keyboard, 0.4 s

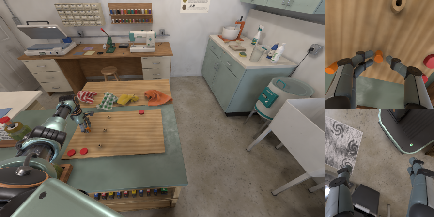R 280 949 -193, -2 98 -18, -50 15 85, 126, tips 0 -75 146, 12 74 147, -12 74 147. L -500 682 523, 0 100 0, 30 0 -95, 27, tips 0 23 145, 12 -22 146, -12 -22 147. Base. Camera 1588, 0 69 72, 100 0 0

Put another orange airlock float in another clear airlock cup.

L> r1 x27 thumb 0 -7 -2 index 0 5 -1 middle 0 5 -2
